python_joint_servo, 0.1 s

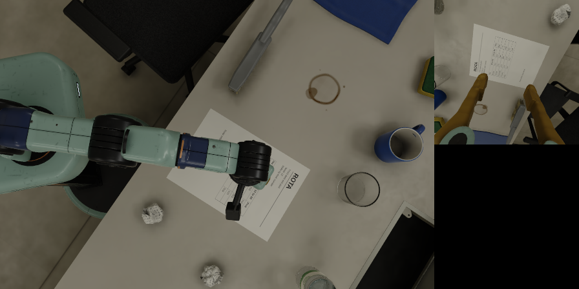R joints 20 65 31 0 84 -67, 450 -140 201, 0 0 -100, -73 68 0, 70. Torso joints 741. Camera 397 -168 1000, 1 11 -99, 98 -19 -1
arm.servo_j([0.344, 1.138, 0.534, -0.001, 1.469, -1.164])
arm.gripper.move(0.070)
torso.move(0.741)

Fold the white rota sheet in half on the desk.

arm.servo_j([0.344, 1.136, 0.546, -0.001, 1.460, -1.163])
torso.move(0.718)
